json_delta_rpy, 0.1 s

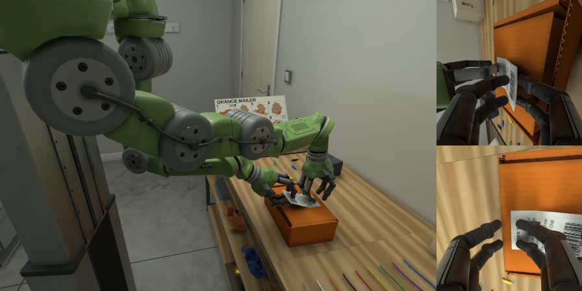R 607 149 957, 13 2 -99, -98 -11 -14, 21, tips 19 -19 147, 18 18 147, -18 19 147, -18 -18 147. L 508 139 971, 81 8 -59, -58 -7 -81, 8, tips 18 17 144, 18 -8 141, -18 -9 141, -18 16 144. Base. Camera 244 -518 1464, 4 91 -42, 100 -5 -2

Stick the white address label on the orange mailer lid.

{"right": {"grip": 0.20}, "left": {"position": {"x": -3.7, "y": -0.9, "z": 0.5}, "grip": 0.06}}
